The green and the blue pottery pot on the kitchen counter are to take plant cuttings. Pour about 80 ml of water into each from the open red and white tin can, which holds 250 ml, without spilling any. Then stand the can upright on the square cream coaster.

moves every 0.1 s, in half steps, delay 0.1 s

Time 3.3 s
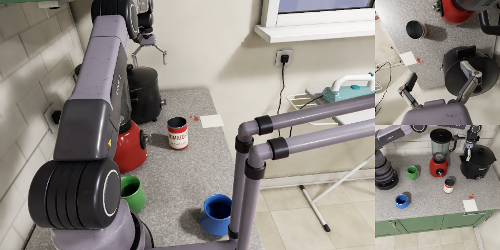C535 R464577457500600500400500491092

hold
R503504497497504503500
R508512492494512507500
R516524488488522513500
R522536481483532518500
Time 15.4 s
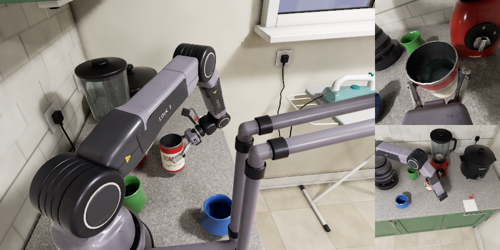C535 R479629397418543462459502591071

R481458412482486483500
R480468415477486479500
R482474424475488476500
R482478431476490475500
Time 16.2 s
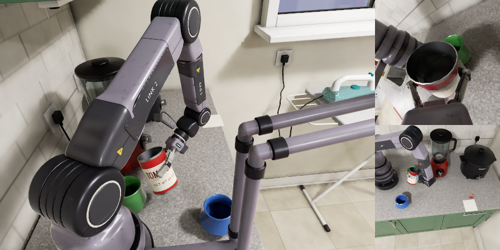C535 R471617365440549436453544577071

R473490442478496475500
R475494449479496478500
R480498461484498483500
R482498474489498489500
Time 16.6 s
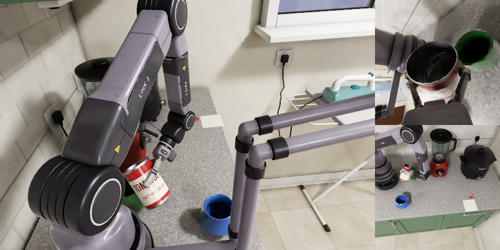C535 R466615353452548427460563567071

R490498485494498492500
hold
hold
hold
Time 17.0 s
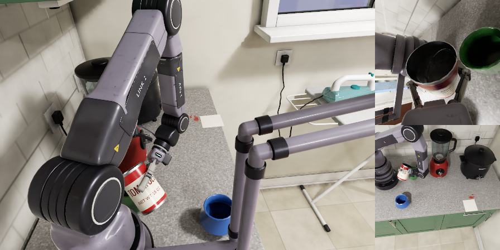C535 R464615350454547425463567564071

hold
hold
hold
hold
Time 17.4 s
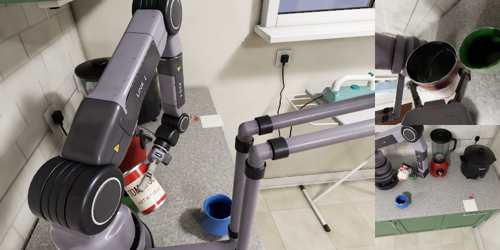C535 R464615350454547425463567564071

hold
hold
hold
hold
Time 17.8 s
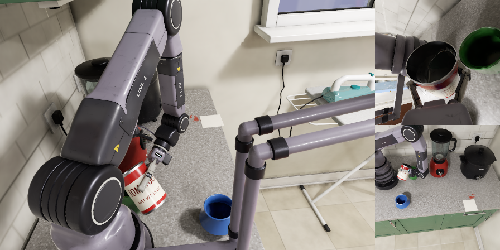C535 R464615350454547425463567564071

hold
hold
hold
hold
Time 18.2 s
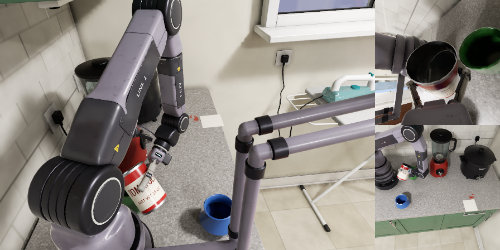C535 R464615350454547425463567564071

hold
hold
hold
hold
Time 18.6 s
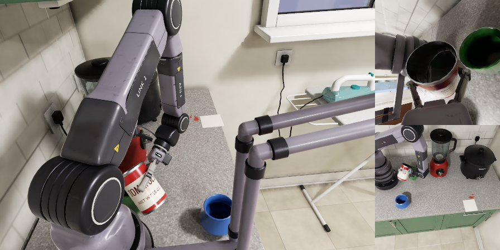C535 R464615350454547425463567564071

hold
hold
hold
hold
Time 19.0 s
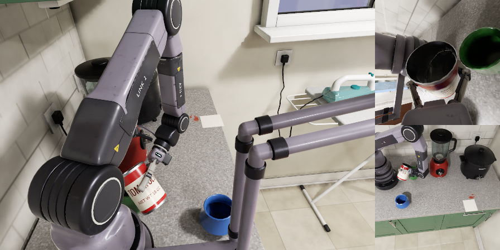C535 R464615350454547425463567564071

hold
hold
hold
hold
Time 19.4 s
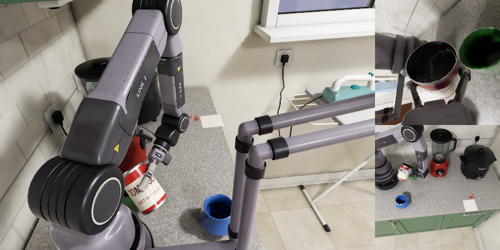C535 R464615350454547425463567564071

hold
hold
hold
hold
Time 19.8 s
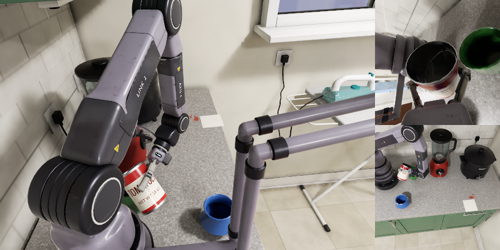C535 R464615350454547425463567564071

hold
hold
hold
hold
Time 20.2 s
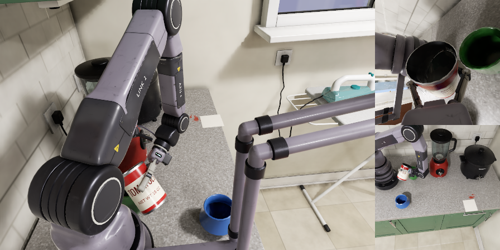C535 R464615350454547425463567564071

hold
R498500499495502496500
R498500499492502492500
R498498499491500489500
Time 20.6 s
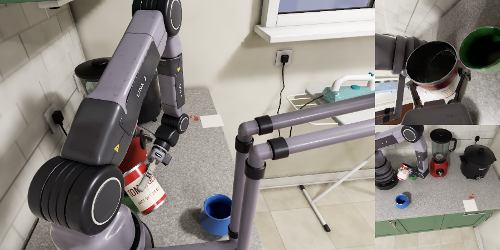C535 R464615350454546424465569563071

R498498501491500489500
R498498501489500489500
R500498500489500487500
R500498500489500487500
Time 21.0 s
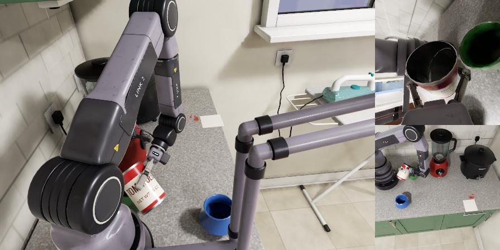C535 R463615350458544421471576558071

R500496500489500487500
R499496502489500489500
R499496502489500489500
R498496501489500487500
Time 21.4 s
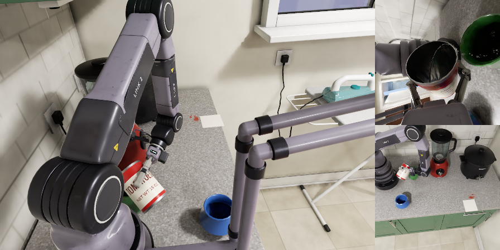C535 R463614350462541417478583551071

R498496499491500487500
R500496500493500490500
R500496500492500492500
hold
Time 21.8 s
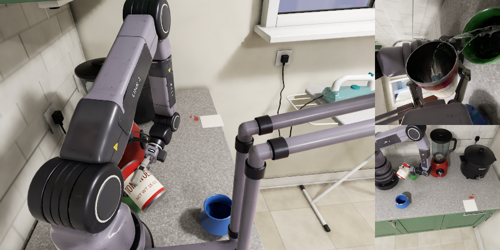C535 R463614350466539415485587546071

hold
hold
hold
hold
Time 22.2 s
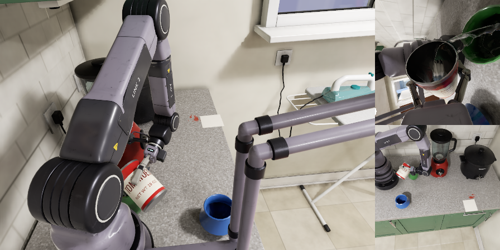C535 R463613350466538414486588545071

hold
hold
hold
hold
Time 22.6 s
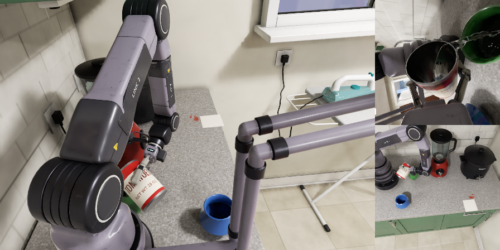C535 R463613350466538414486588545071

R500502500503500503500
R500502500508500508500
R501504498515500514500
R505504497517500519500
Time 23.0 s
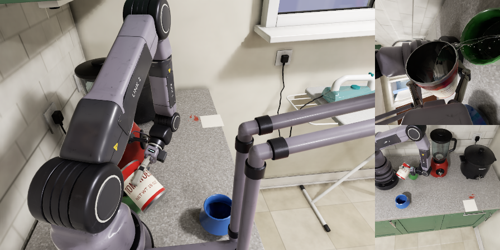C535 R463614350464540416482586548071

R522500496521500522500
R545496494525502522500
R572492489528502518500
R592486484527500516500
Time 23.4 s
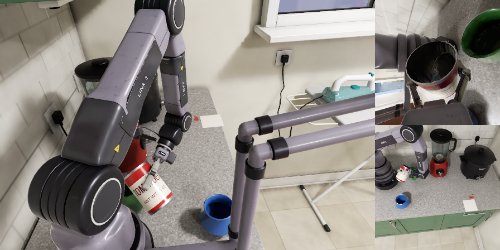C535 R470614349457548424470573562071

R600484483526500511500
R605482482523500506500
R605482480520500502500
R605482475518500495500
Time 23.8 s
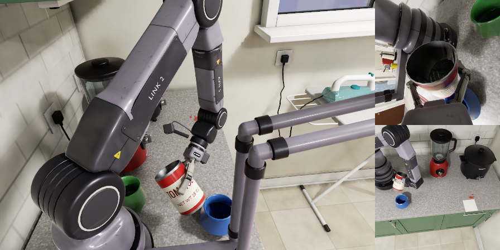C535 R491611345452557434466557574071

R605486475514500487500
R603494479509500482500
R599516486505500476500
R594536491502502469500
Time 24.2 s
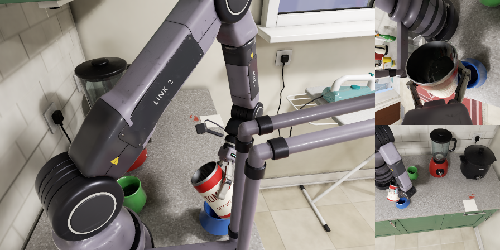C535 R512609340458568440471553580071

R576552496502502471500
R555558503503500476500
R536550506501500482500
R522534504500500485500
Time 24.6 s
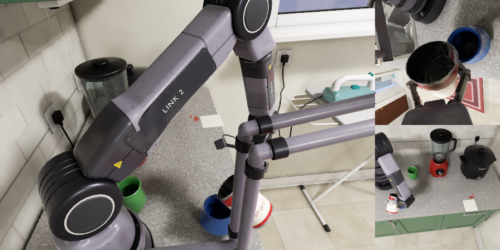C535 R527620340470575441482556581071

R512516503
hold
hold
hold
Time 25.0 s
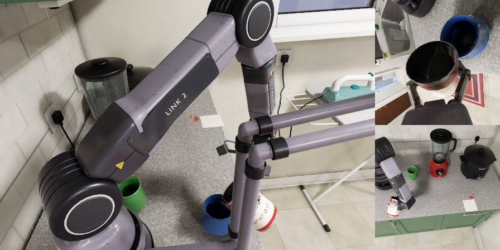C535 R529623340474577441484557581071

hold
hold
R500500500
hold
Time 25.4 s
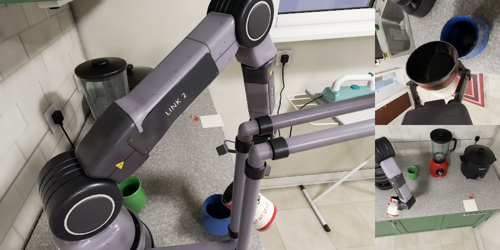C535 R529623340474577441484557581071

hold
hold
hold
hold
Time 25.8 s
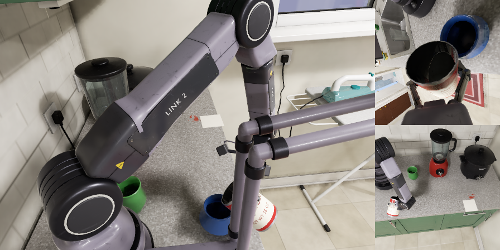C535 R529623340474577441484557581071

hold
hold
R500498500499500496500
R500498500497500489500
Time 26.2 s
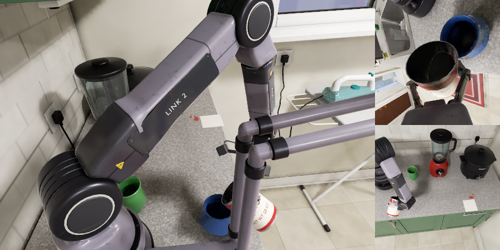C535 R529623340474577441485557581071

R501496498496500484500
R501496498494500484500
R500496500494500484500
R499496502494498484500
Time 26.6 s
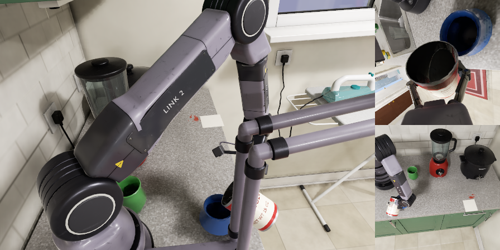C535 R529623340482577439491561579071

R498496501494498484500
R498496499492500483500
R500496500492500483500
R499496502494500484500
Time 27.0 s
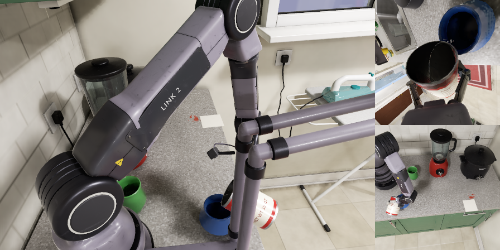C535 R529622340491575435498565576071

R498496501494500484500
R498496501494500484500
R498496499496500486500
R499496502495500488500
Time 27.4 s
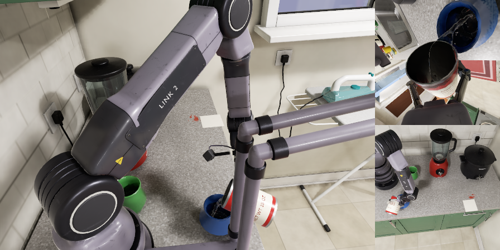C535 R528622340500573432506568573071

hold
R500498500499500498500
hold
hold
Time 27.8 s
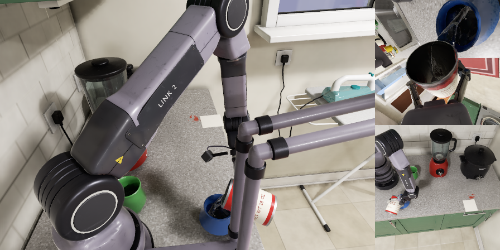C535 R528621340503572430509569572071

hold
hold
hold
hold
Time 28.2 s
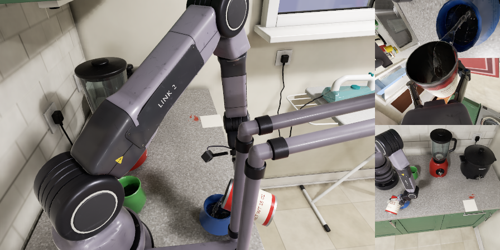C535 R528621340503572430509569572071

hold
R500502500503500505500
R502502501506502510500
R504504499507502519500
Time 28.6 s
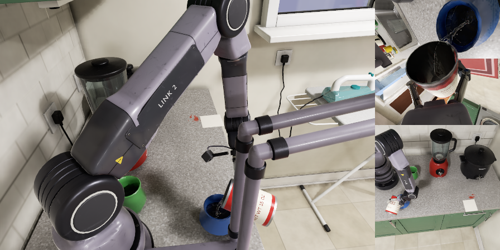C535 R528621340501573431507568573071

R504504501509500526500
R504500509513504529500
R506492522517508528500
R506486545521516522500
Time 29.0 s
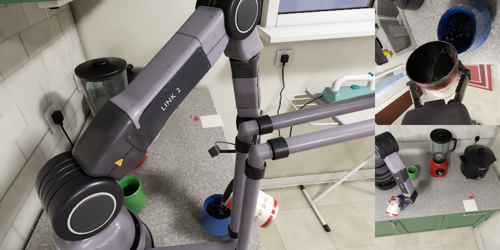C535 R529622342486577438497563578071

R504482568522524517500
R501486579523526515500
R495494584523526515500
R492500587522528517500
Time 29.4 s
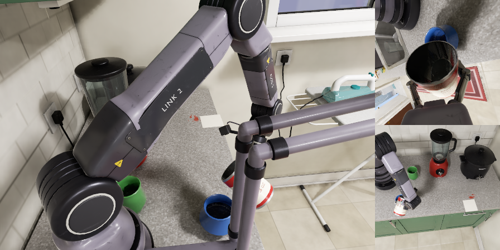C535 R529619356467583454503549587071

R492504589522528517500
R492506589523528515500
R492506589523528515500
R492506589523526515500
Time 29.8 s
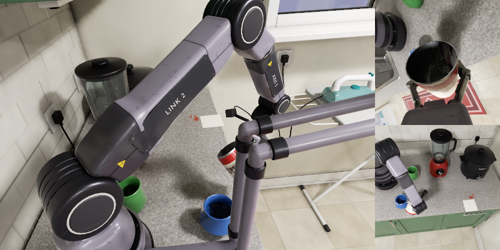C535 R527620374450584477516535592071

R489506590522526517500
R491506591525528515500
R492506589525528515500
R492508589523528515500
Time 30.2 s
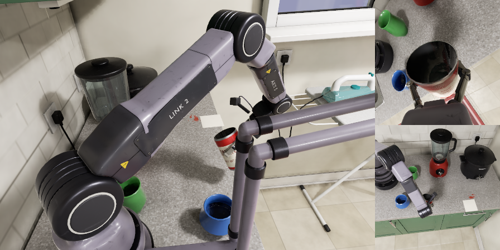C535 R525621393439579502530521593071

R492508589520526516500
R493508592522528517500
R494508594523528515500
R494510594521528514500
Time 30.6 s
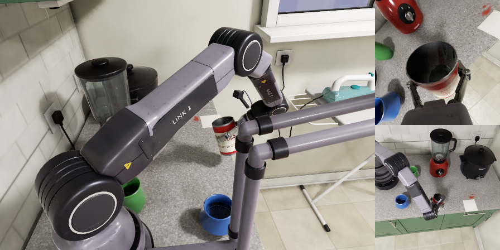C535 R524622413433569527546511588071

R494510596521530514500
R493510598519530514500
R493510600518530511500
R493514600518532511500
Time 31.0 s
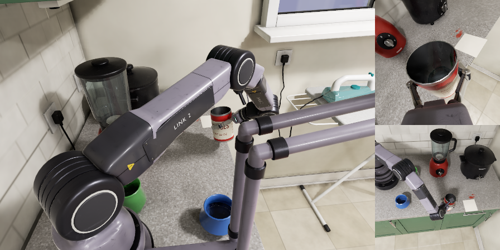C535 R522624433434557549562503578071

R492516602516534511500
R492518604512534508500
R490518603511536505500
R488520601507536504500
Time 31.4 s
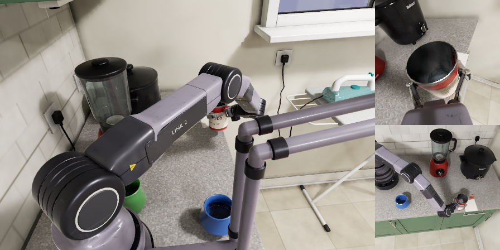C535 R521627455445547569578500562071

R488522594505536504500
R489528578503530503500
R491534560501524502500
R494534536499516502500
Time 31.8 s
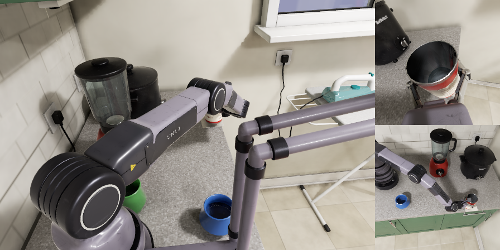C535 R519632473461542582590499543071

R498528516
R499518504
hold
hold
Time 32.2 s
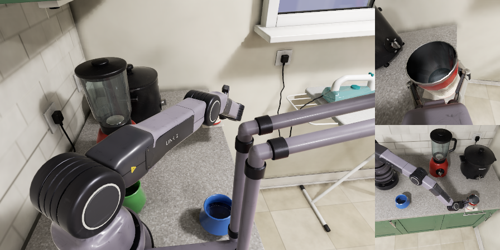C535 R518636476465542584592500538071

hold
R500500500500500500521
hold
hold
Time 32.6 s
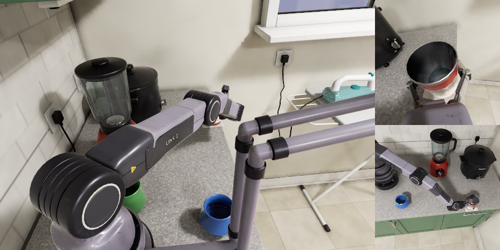C535 R518636477465542584592500538075

hold
hold
hold
hold
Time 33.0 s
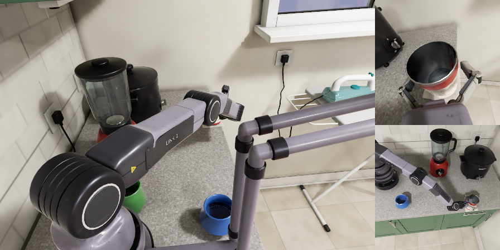C535 R518636476465542584592500538092

R502492494
R503482488
R510466480
R514452471
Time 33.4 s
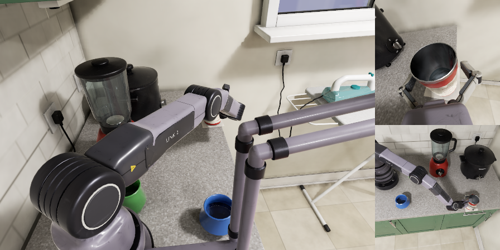C535 R519634475465542584592500538092

R519434462
R521424456
R518424457
R514434464
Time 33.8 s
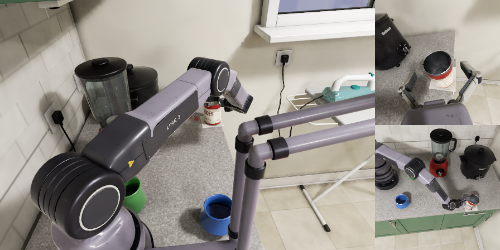C535 R523620467466542584593500538092

R509452476
R507468483
R502484492
hold
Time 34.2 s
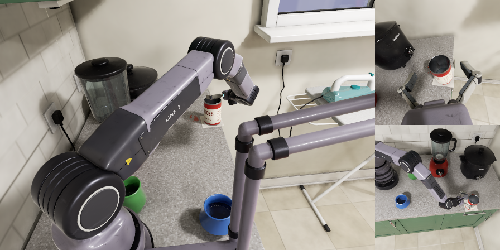C535 R525611462466542584592500538092

R500500500
hold
hold
hold
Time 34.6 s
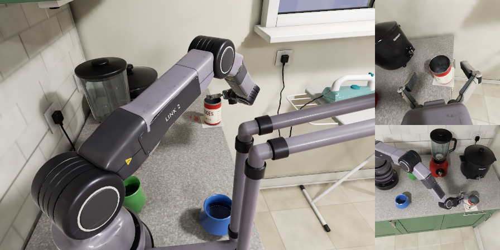C535 R525611462465542584592500538092

hold
hold
hold
hold
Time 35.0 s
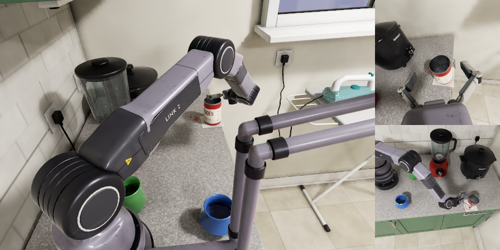C535 R525611462465542584592500538092

hold
hold
hold
hold
